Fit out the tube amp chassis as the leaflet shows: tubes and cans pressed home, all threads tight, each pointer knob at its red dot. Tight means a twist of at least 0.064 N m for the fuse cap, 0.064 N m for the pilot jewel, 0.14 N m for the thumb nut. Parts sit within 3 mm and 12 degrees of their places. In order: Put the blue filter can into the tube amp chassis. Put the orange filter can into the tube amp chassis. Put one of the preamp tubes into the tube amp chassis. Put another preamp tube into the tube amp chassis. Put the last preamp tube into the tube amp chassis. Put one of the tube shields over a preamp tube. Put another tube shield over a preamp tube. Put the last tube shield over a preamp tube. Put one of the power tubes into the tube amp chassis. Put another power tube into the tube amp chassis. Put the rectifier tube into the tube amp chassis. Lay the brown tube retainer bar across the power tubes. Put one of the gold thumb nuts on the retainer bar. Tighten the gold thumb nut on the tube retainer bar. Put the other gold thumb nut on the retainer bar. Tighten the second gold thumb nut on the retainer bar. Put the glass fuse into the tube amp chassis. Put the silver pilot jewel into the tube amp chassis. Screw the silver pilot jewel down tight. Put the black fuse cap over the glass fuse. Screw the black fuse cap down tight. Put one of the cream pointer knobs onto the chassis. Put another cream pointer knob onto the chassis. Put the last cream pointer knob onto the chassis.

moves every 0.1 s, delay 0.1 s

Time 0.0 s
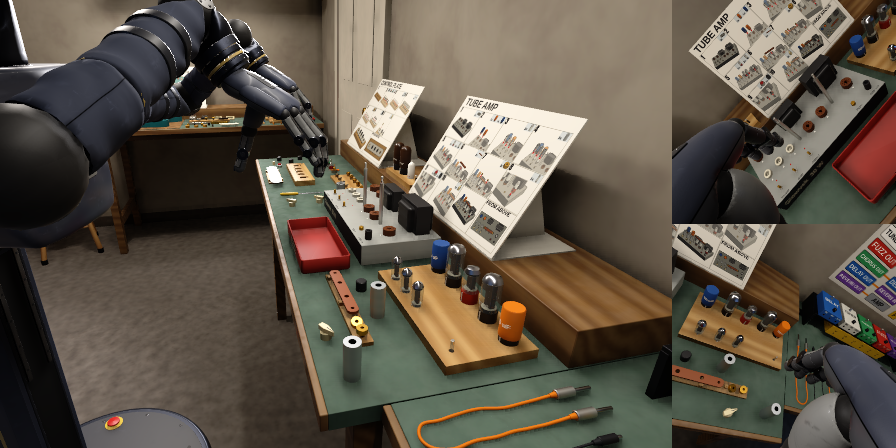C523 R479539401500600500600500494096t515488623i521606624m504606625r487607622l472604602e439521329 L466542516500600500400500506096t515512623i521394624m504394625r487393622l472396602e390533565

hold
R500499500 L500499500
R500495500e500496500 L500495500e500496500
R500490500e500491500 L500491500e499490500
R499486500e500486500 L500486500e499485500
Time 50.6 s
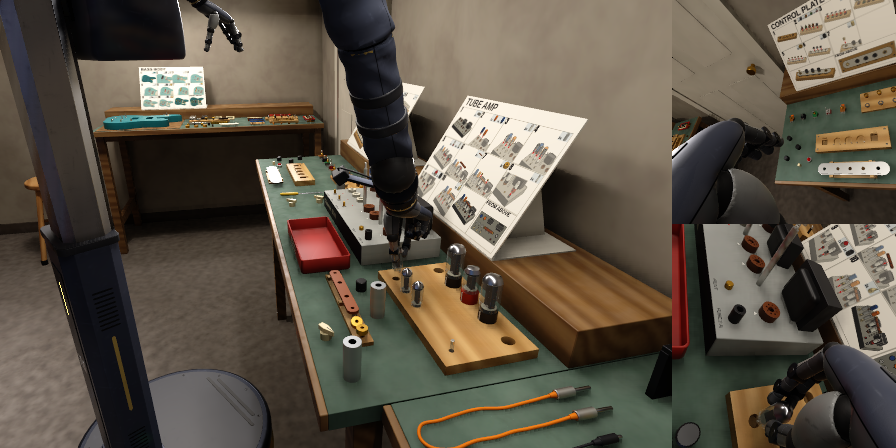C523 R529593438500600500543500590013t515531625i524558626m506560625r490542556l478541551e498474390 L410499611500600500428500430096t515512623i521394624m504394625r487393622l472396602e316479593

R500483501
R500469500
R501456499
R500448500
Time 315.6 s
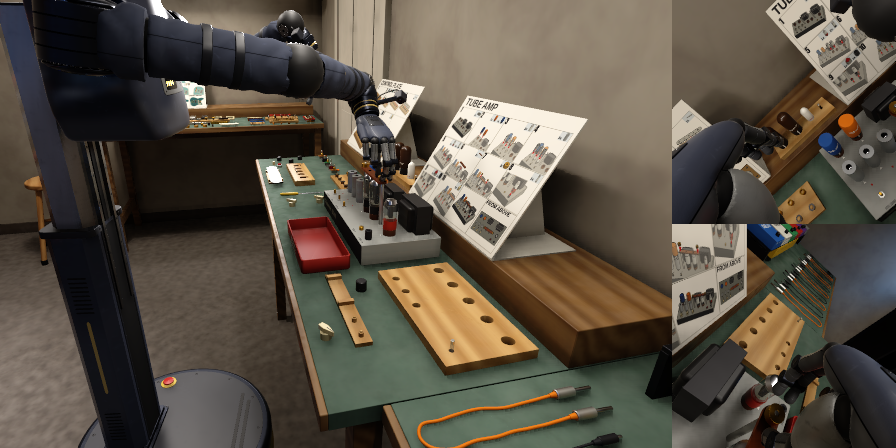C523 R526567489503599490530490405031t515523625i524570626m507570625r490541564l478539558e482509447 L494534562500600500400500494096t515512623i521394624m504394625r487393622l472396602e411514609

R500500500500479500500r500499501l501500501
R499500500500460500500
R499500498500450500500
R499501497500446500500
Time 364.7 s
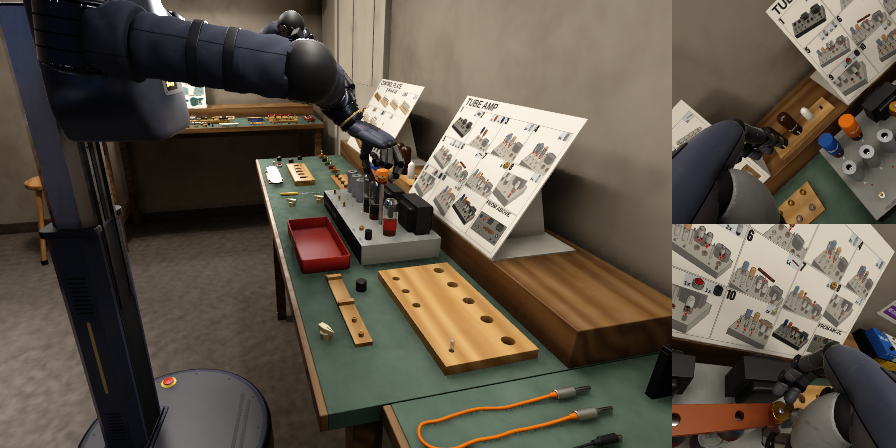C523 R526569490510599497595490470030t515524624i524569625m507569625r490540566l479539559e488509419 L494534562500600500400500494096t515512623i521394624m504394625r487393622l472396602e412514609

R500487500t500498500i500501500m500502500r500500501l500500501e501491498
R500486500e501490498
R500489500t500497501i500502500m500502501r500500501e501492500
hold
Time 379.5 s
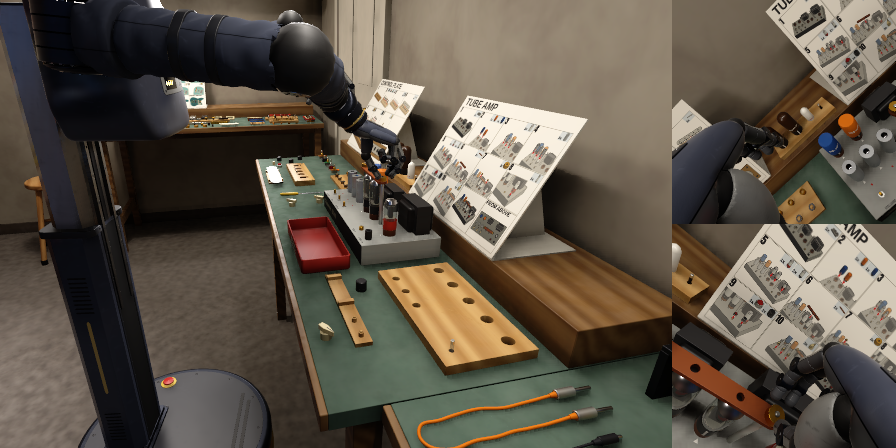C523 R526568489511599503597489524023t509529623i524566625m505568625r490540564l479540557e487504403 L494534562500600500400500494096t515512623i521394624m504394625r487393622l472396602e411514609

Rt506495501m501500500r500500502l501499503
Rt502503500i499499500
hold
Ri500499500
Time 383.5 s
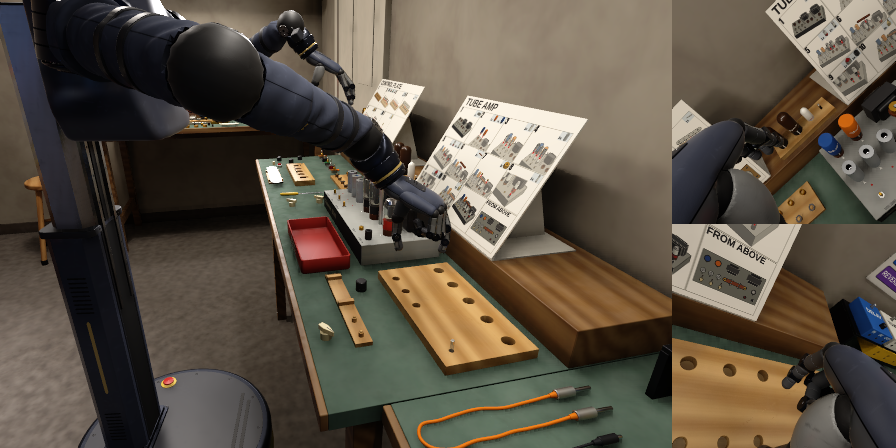C523 R538582420503600499598496478037t515510625i515581626m507544574r490541566l479539560e469506364 L494534562500600500400500494096t515512623i521394624m504394625r487393622l472396602e411513609

R510515446500511502500t500509500i500495500e487502487
R510515446500511502500t500509500i500494500e487502488
R510515447500510501500t500510500i500494500e490503491
R509515449501510501500t500509500i500494500e492503493
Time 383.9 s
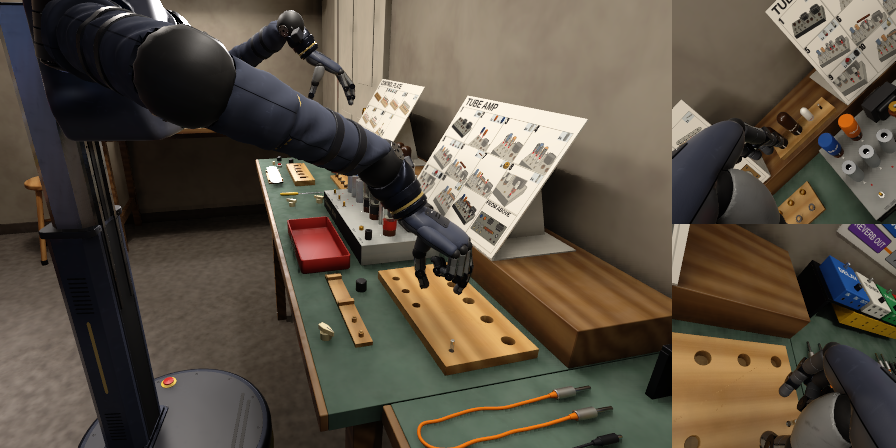C523 R542589397501600499593499463021t515522625i515572626m506544575r490541566l479539560e463507358 L494534562500600500400500494096t515512623i521394624m504394625r487393622l472396602e411513609

R506517464500507501500t500505500i500493500
R503518481500503500500t500504499i500494499m500500499r500500499l500500499
R501512494t500512496i501486496m500500497r500500497l500500498
R501504499t500501500i500499500m500499500r500499500l501500500
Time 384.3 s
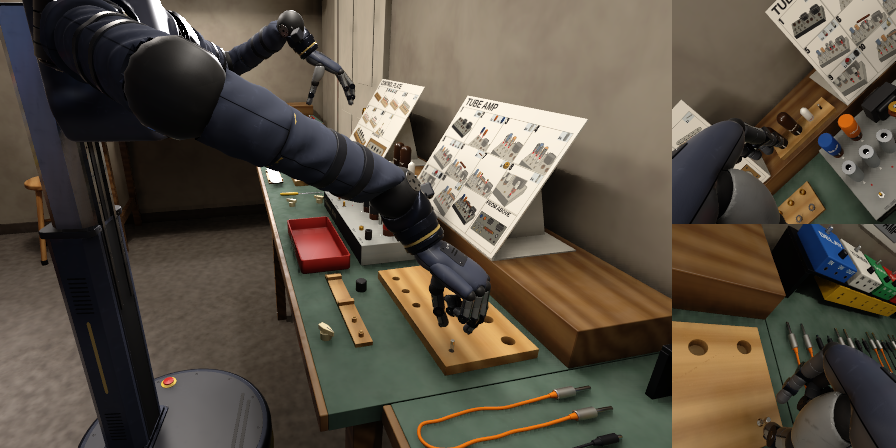C523 R545596383500600500590500456009t515530624i516564625m506544574r490541566l479539560e461509357 L494534562500600500400500494096t515512623i521394624m504394625r487393622l472396602e411514609

Ri499502501m500500501l500500501
Rr500500501l500500501
R499501499
R498506498
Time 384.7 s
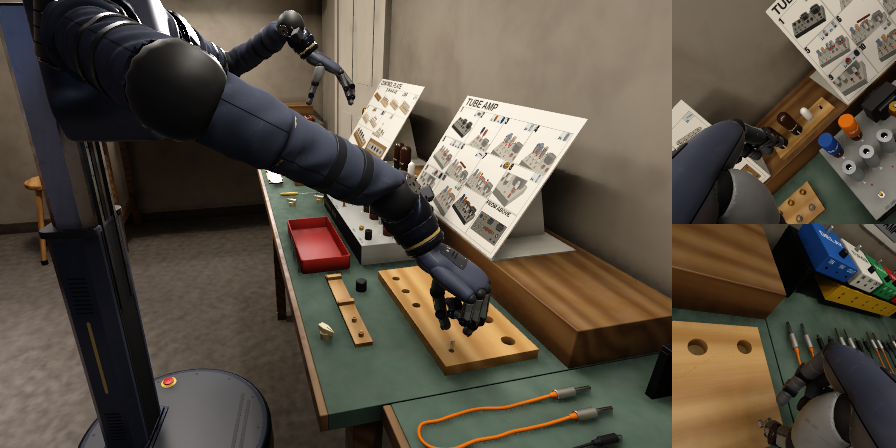C523 R545596383500600500590500456008t515530625i515563626m506544574r490540566l479539560e461510357 L494534562500600500400500494096t515512623i521394624m504394625r487393622l472396602e411514609

R497512497
R498515498
R499514500
R499508500500501500500
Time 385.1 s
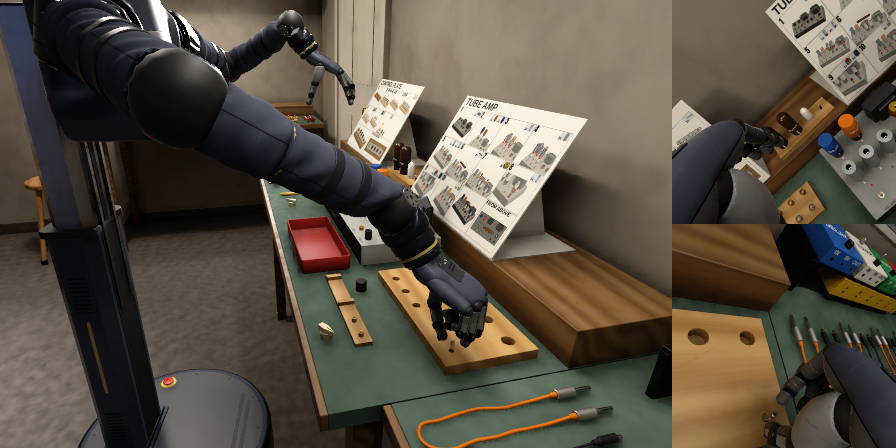C523 R544602382500600500590500456008t515530625i515563626m506544574r490540566l479539560e461512358 L494534562500600500400500494096t515512623i521394624m504394625r487393622l472396602e411514609

R500502500
hold
Rt500505500i501495500
Rt500506500i501494500
Rt500506500i501494500
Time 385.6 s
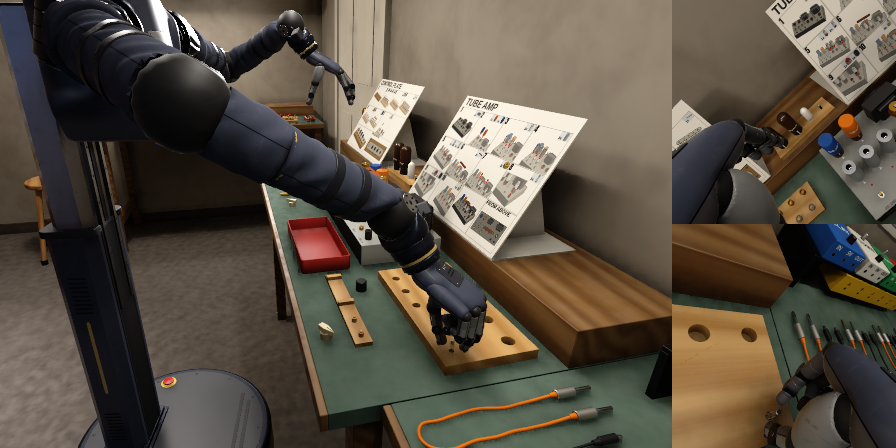C523 R544603382500600500589500455007t515531625i515563626m506544574r490540566l479539560e462513358 L494534562500600500400500494096t515512623i521394624m504394625r487393622l472396602e411514609

Rt500506500i501494500
Rt499505500i500494500
Rt499505500i500494500
Rt500504498i500496498
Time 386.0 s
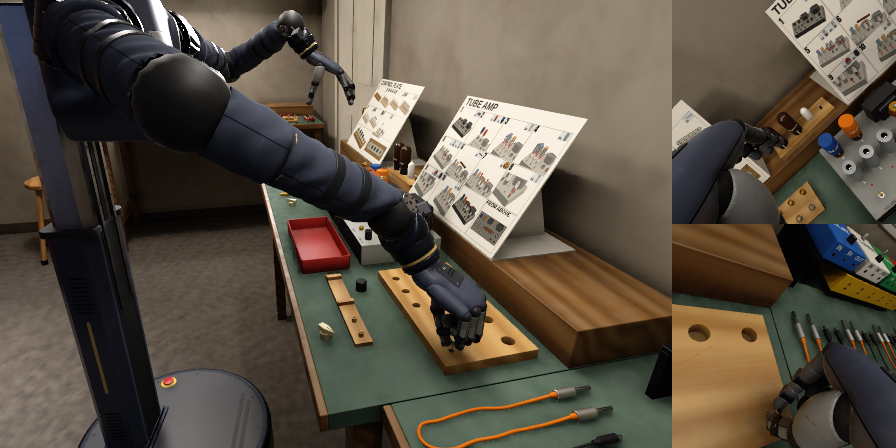C523 R544603383500600500589500455000t515537625i516556626m506544574r490540566l479539560e462513358 L494534562500600500400500494096t515512623i521394624m504394625r487393622l472396602e411514609

Rt501508497i501492497m500500497r500500498l500500498
Rt502509496i501493497r500500497l501500497
Ri501495498m500500497
Ri501496498m500500497r500500497l501501497
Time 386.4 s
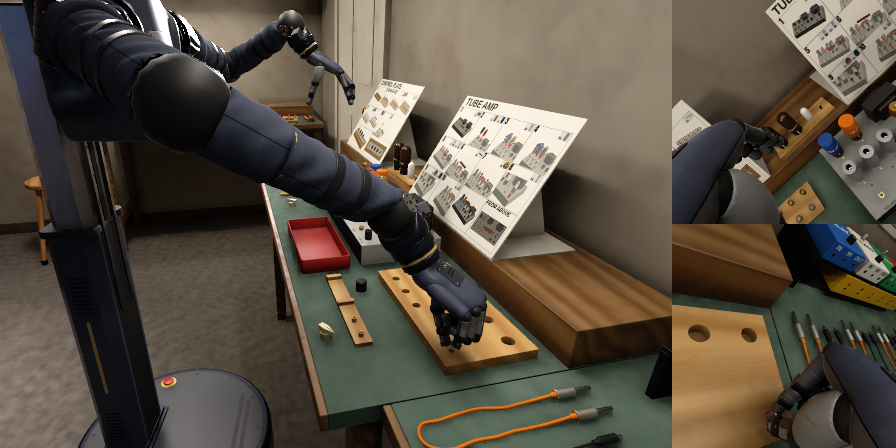C523 R544603382500600500589500455000t515536625i516552626m506544572r490540564l479539558e462513358 L494534562500600500400500494096t515512623i521394624m504394625r487393622l472396602e411514609

hold
Rt501509497m500500497r500500497l500500498
Ri500497498m500500497r500500497l500500498
R500494501
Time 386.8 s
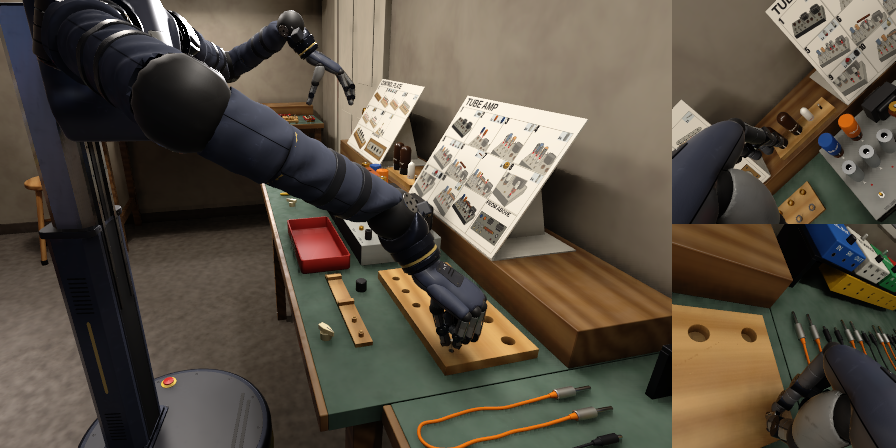C523 R544603382500600500589500455000t515536625i517552626m506544569r490540561l479540555e462513358 L494534562500600500400500494096t515512623i521394624m504394625r487393622l472396602e411514609

R499488501i500497498m500500497r499501498l500501498
R500483500
R500483499t501508498i500498498m500501498l500501499
R500489500t501506499i500499499m500501500r500501500
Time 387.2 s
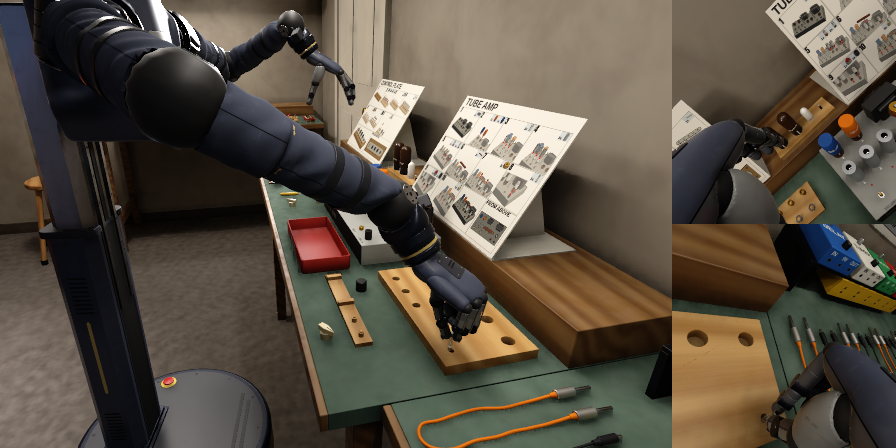C523 R544599383500600500589500455000t515536624i516552626m506544565r490541558l479541553e461511357 L494534562500600500400500494096t515512623i521394624m504394625r487393622l472396602e411514609

R500496500i500499499m500500502r500501501l500500501
Rt501507498i500499499
Ri500499499r500500502l501499502
R499499503
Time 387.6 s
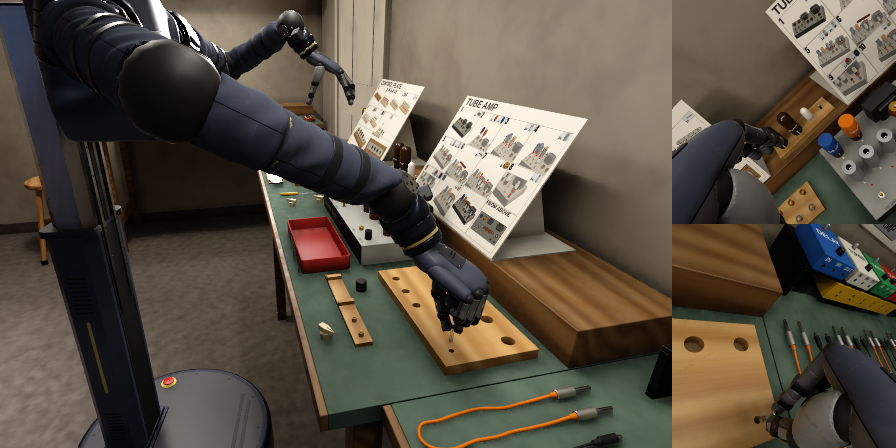C523 R544596383500600500589500455000t515536625i516552626m506544567r490542559l478541553e460510356 L494534562500600500400500494096t515512623i521394624m504394625r487393622l472396602e411514609

R495496517e504497503
R490493533e508495506
R487492544
R485491548
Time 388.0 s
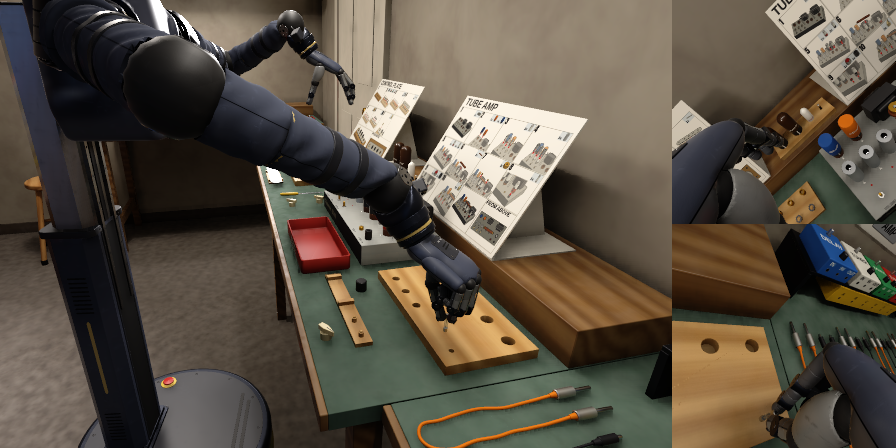C523 R542594390500600500589500455000t516536625i516552626m506544567r490541560l479540555e462509357 L494534562500600500400500494096t515512623i521394624m504394625r487393622l472396602e411513609

R485490549
R484490549
R484490550e517500519
R485490549e519500523
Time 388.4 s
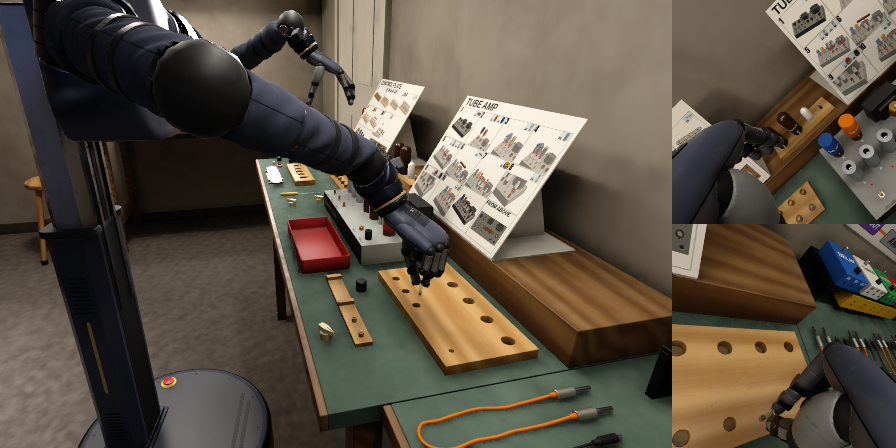C523 R535590410500600500589500455000t516536625i516552626m506544567r490541560l479540555e466510363 L494534562500600500400500494096t515512623i521394624m504394625r487393622l472396602e411514609

R486490549e519501525
R485490549e518503526
R485490549e518504529
R485490548e518503532
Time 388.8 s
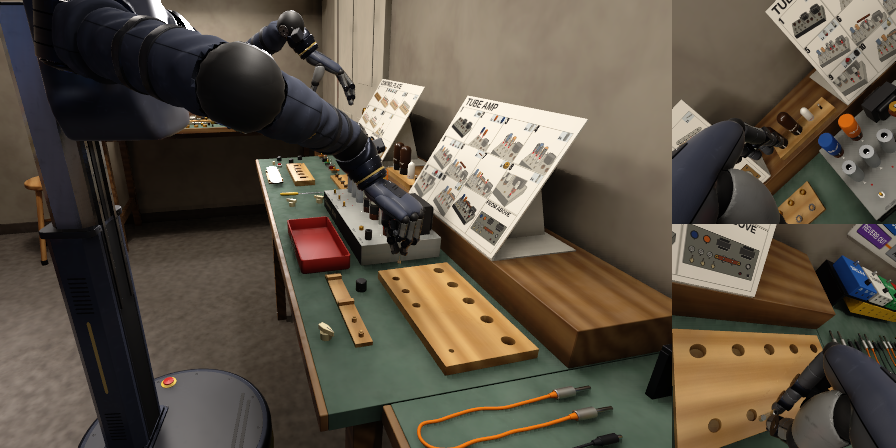C523 R529586431500600500589500455000t516536625i516552626m506544567r490541560l479540555e474510373 L494534562500600500400500494096t515512623i521394624m504394625r487393622l472396602e411513609

R484490549e518502536
R485490550
R485490549
R486493545t500508499i501496499m500500501
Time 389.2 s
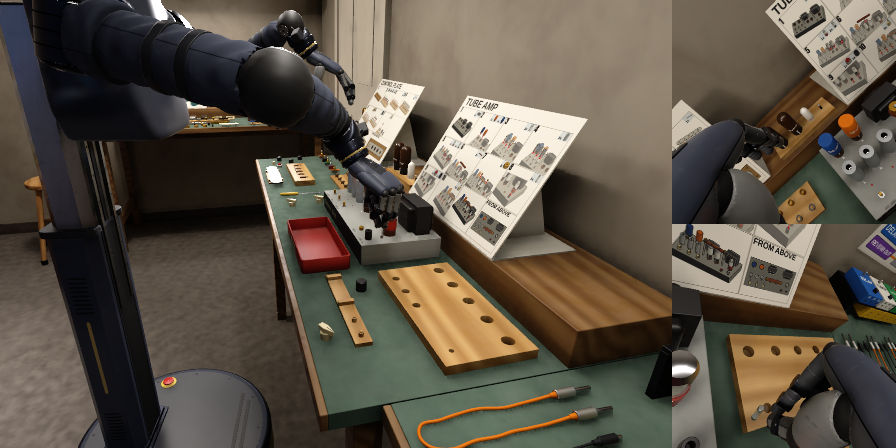C523 R522581452500600500589500455000t516539624i517550625m506544567r490541560l479540555e482512388 L494534562500600500400500494096t515512623i521394624m504394625r487393622l472396602e411513609

R490502532
R494510517e503506517
R498509506t500508498i501494498e501503507
Rt500508498m500500499r500500499l500500499e501499503
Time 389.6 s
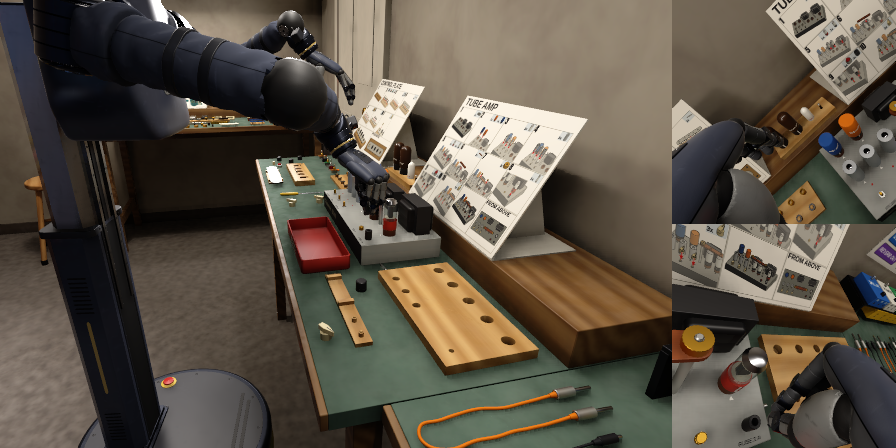C523 R517582467500600500589500455000t516540625i517551626m506544568r490541560l479540555e485515400 L494534562500600500400500494096t515512623i521394624m504394625r487393622l472396602e411513609

Rt500509497i501492497l500501499
Rt500508497i501492497m500500498r500501498
hold
R500500499t501508497i501491497l500500499
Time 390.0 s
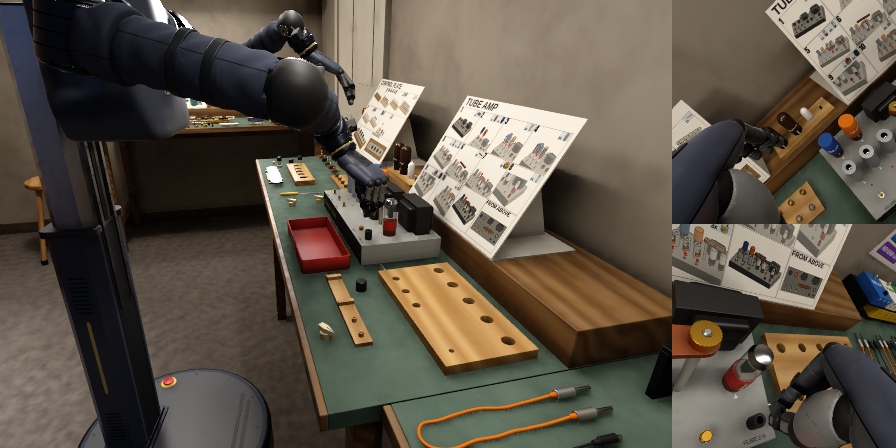C523 R517583467500600500589500455000t515542624i517552626m506544567r490542559l479541554e485515401 L494534562500600500400500494096t515512623i521394624m504394625r487393622l472396602e411514609

R500504499m500500499r500500499l500500499
R499507499
R499507499
R500506499m500500499
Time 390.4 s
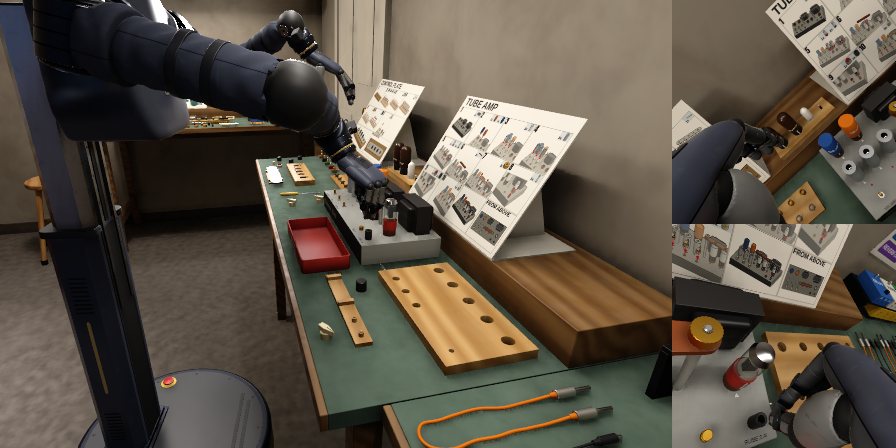C523 R517584467500600500589500455000t515542624i516552626m506544565r490542558l478541553e485516400 L494534562500600500400500494096t515512623i521394624m504394625r487393622l472396602e411514609

R500506499
R500505500r500501499
R500503500
hold
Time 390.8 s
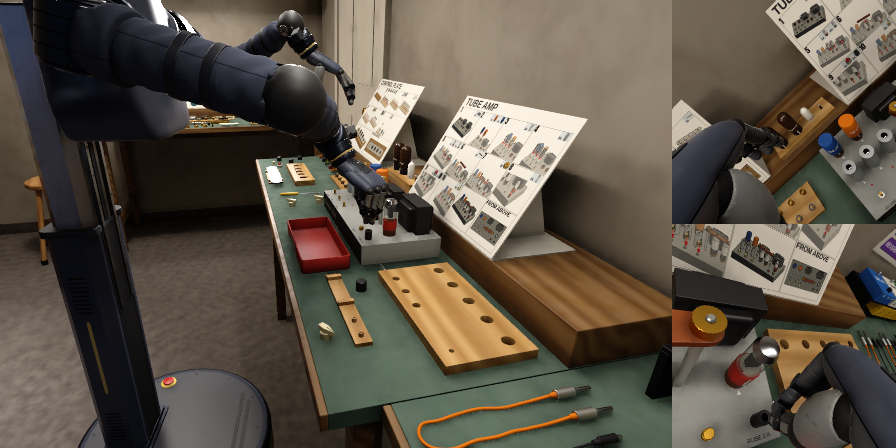C523 R517587467500600500589500455000t515542624i516552626m506544564r490542558l478541553e484517401 L494534562500600500400500494096t515512623i521394624m504394625r487393622l472396602e411514609

hold
hold
R500503500
R500506500
R499507500
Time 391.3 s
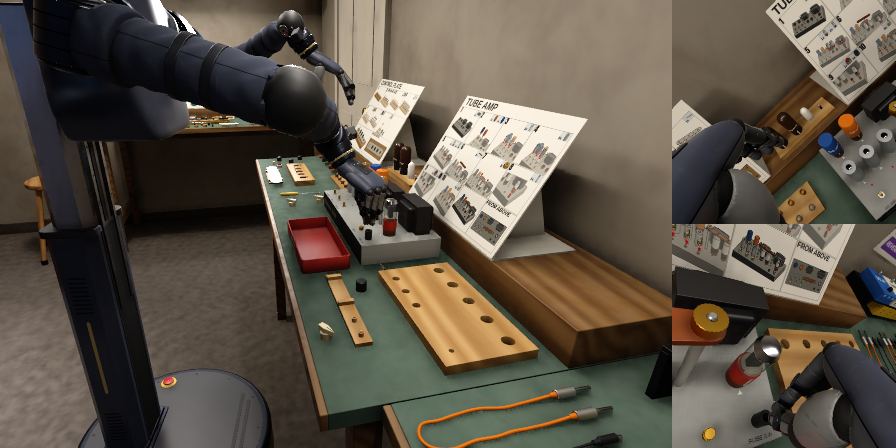C523 R517587467500600500589500455000t515542624i516552626m506544564r490543557l478541553e484517401 L494534562500600500400500494096t515512623i521394624m504394625r487393622l472396602e411514609

R499507500
hold
hold
hold
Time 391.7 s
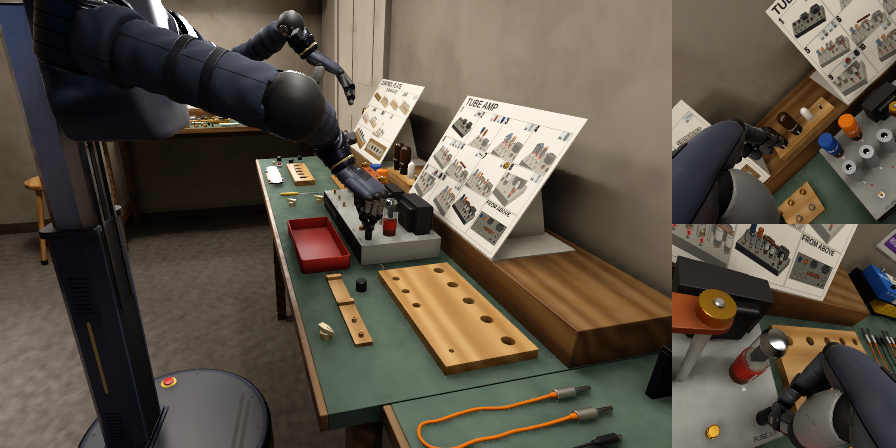C523 R517590467500600500589500455000t515542624i517552626m506544564r490543557l478541553e484519401 L494534562500600500400500494096t515512623i521394624m504394625r487393622l472396602e411514609

Rt500506498i501493498m500500501r500499501
Rt500500499i500500499m500500504r500498503l501499502
Rt500492500i499508500m500499507r500497505l500499504
Rt500491500i498514501m500499508r500499506l500499503
Rm500500506
Ri499505499m500500502r500501503l500500502
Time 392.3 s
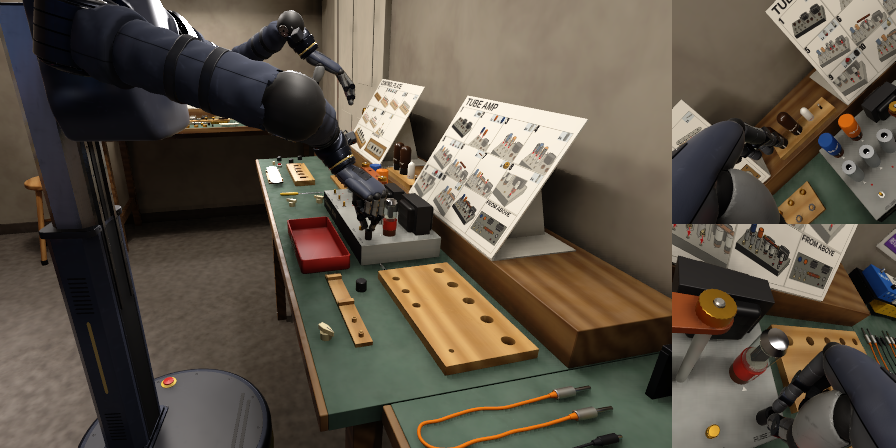C523 R517590467500600500589500455000t515536624i516557626m506543571r490540562l478540556e484519401 L494534562500600500400500494096t515512623i521394624m504394625r487393622l472396602e411514609

Ri500500499m500500501r500500502
hold
R500497500l500500502
R500491499
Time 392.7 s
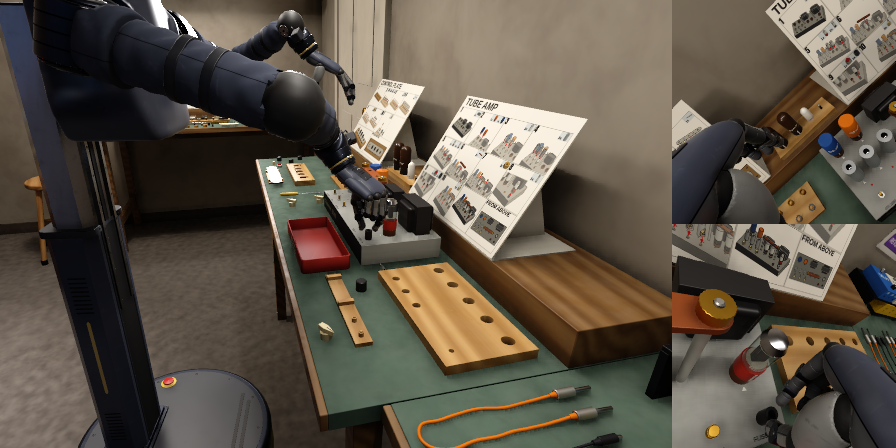C523 R517590467500600500589500455006t515532624i515562625m506543574r490540565l478540558e484519401 L494534562500600500400500494096t515512623i521394624m504394625r487393622l472396602e411514609

R500487499
R500487500l501499501
R500491500
R500495500
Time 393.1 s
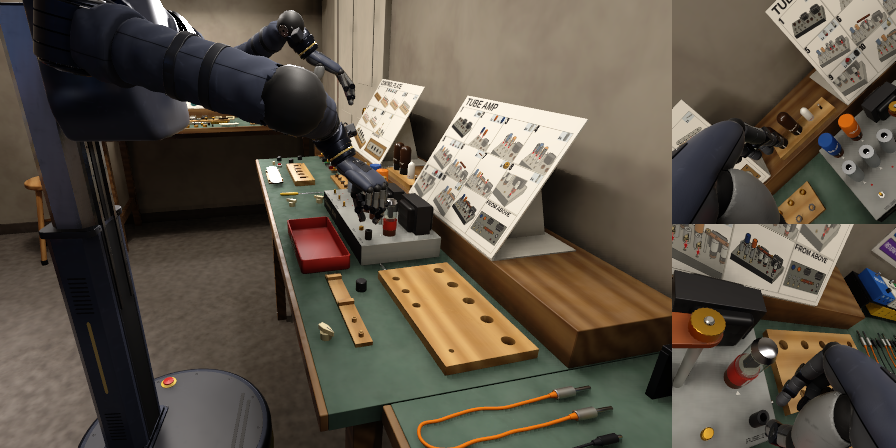C523 R517585467500600500589500455006t515532624i515562625m506543574r490540566l479539560e484517400 L494534562500600500400500494096t515512623i521394624m504394625r487393622l472396602e411514609

hold
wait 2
Lm500501500
Li498500500m500515500r500508501l500501501
Li496500500m500547485r500538496l502520507
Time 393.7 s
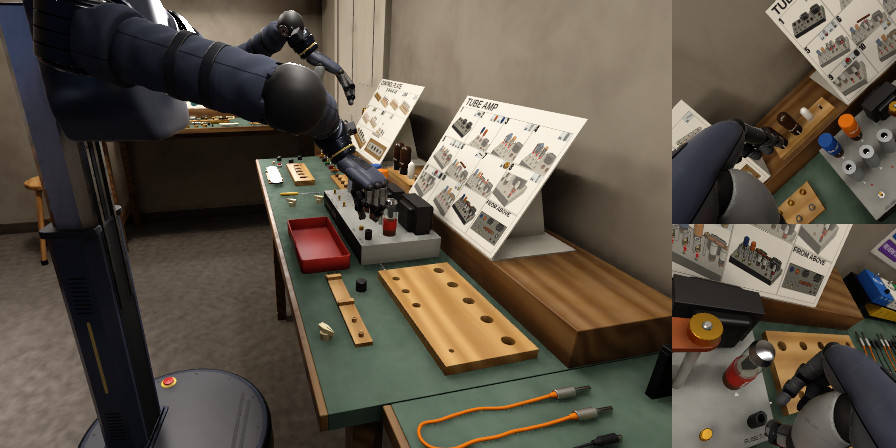C523 R517584467500600500589500455006t515532624i515562625m506543574r490540566l479539560e484516400 L494534562500600500400500494096t515512623i521394624m504395625r487393622l472396602e411514609

Li495500500m501555465r502563471l505552498
Lm502543453r502554450l507563471
Li498500500m502518464r502528451l505542452
Lr501505472
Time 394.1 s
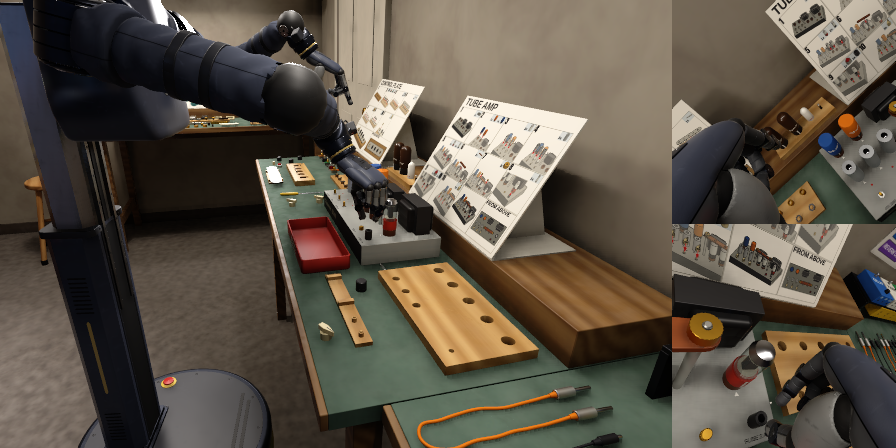C523 R517584467500600500589500455006t515532624i515562625m506543574r490540566l479539560e484516400 L494534562500600500400500494072t515512623i516396624m505454585r489459584l478457590e411514609

Lm501501494l500500482
Lr500499497
R499494492500498500500 L503504493502498500500t500499500i500501500r500500498l501500498
R496485478500495500500e496486473 L509512480506494501500t500490503i500510503m500500498r500500498l501500498
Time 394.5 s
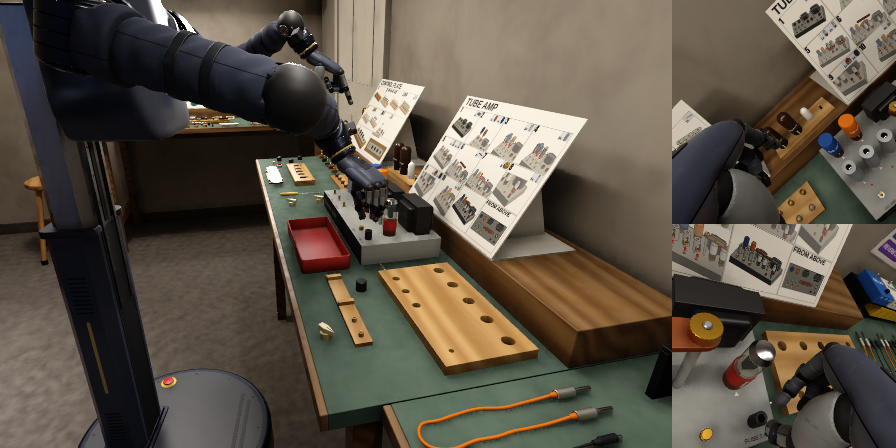C523 R517584466500600500590500456006t515532624i515562625m506543574r490540566l479539560e484516400 L494535562500600500400500493072t515512623i516395624m506456575r490460567l478462561e411514609

R494476465500493500500e492478459 L516519467510491501500t500497501i500502501m499500500r500500499
R493472458500491500500e487475453 L520523459512490502500t500493501i500508501
R493471457500491501500 L521524456513489502500t500490500i500510500m500500501r500500501
R493470457500491501500 L520525456514489503500t500490499e560512456
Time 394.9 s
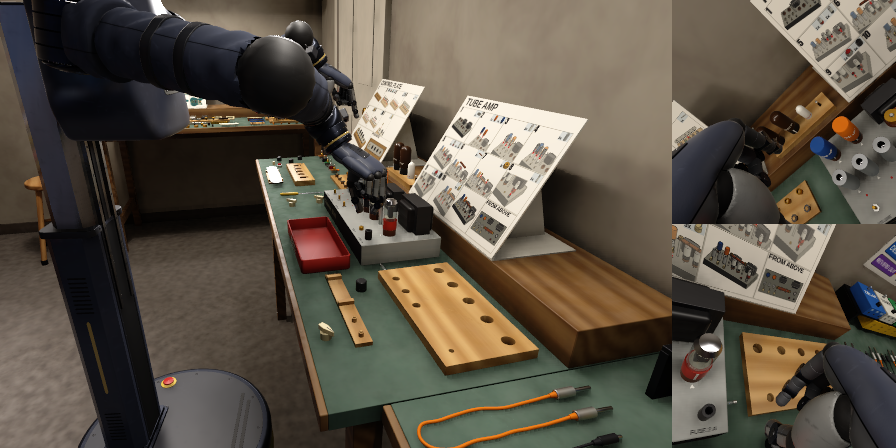C523 R515574452500600500594499466006t515532624i515562625m506543574r490540566l479539560e481508385 L501543549496599514402499480060t515505625i516403626m506456574r490460565l479461559e431527599

R493470460500491500500 L519524458513489503500t500491495e555491463
R493473464500492500500 L518522462511490503500t500492490i500506489e550472470
R494475466500492500500 L517521465510491503500t500493489i500510484e547461469
R495473464500492501500 L518523464511490504500t501490486i501510483e547459459
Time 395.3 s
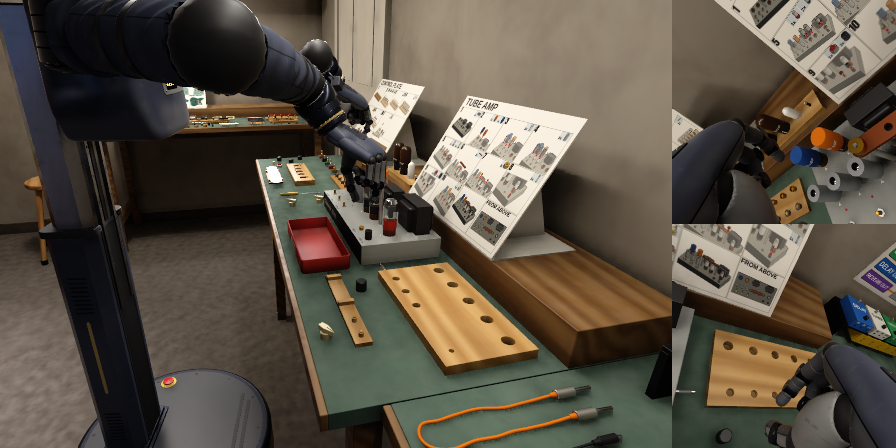C523 R512562435500600500598500478006t515532624i515562625m506543574r490540566l479539560e470500365 L509553532488595530406499465040t515491618i516416621m506456574r490460566l479461559e455525582

R494471460500491501500 L519525461511489505500t501488490i501509490e545466445
R493470457500491500500 L520526459511489506500t501487494i501510497e538477436
R492470457500491500500 L520525459511489506500i501511500e529489431
R492469458500491500500 L518523463510490505500t501491499i501510500e519499433
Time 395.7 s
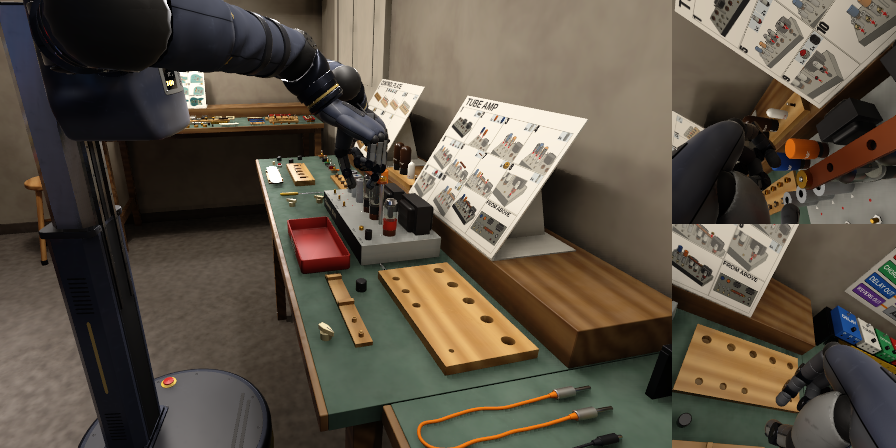C523 R509549418500600500600500491006t515532624i515562625m506543574r490540566l479539560e452493348 L517564516475587542413499450020t517478607i517428608m506456574r490460566l479461559e474511560

R493470459500491500500 L515520470508492504500i501505500e510505442
R493472462500491500500 L509512483504495503500t501495500i501503500e504505464
R493476467500492500500 Lt500503500i500502499e501502488
R496485481 Lt500499498i501509496m500500498r500500498l500499499
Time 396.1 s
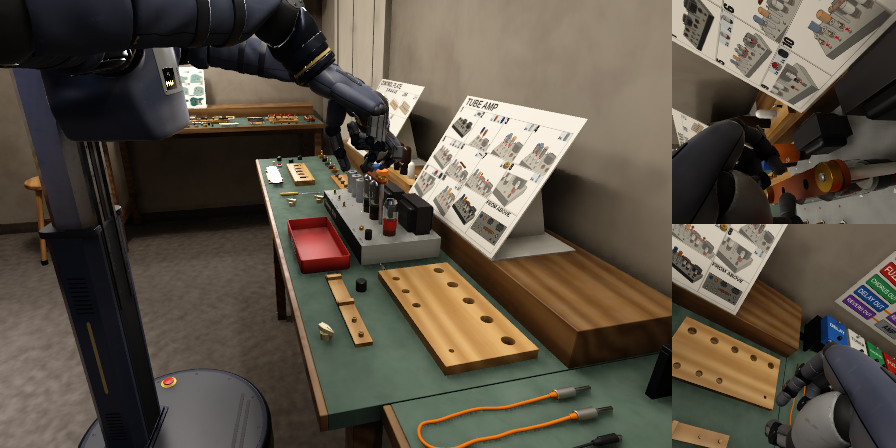C523 R506537400500600500600500504006t515532624i515562625m506543574r490540566l479539560e431492338 L522570505465581548419500441009t518470606i518436608m506456574r490460566l479461559e480511536

R499494495 Lt500499500i500501500m500501500r500500499l500499500
Lt500498500i500500501r500500501
Lt500495498i500502499m500500499r500500499l500500499
Lt500499500i500498500m500499500r500500501l500500501
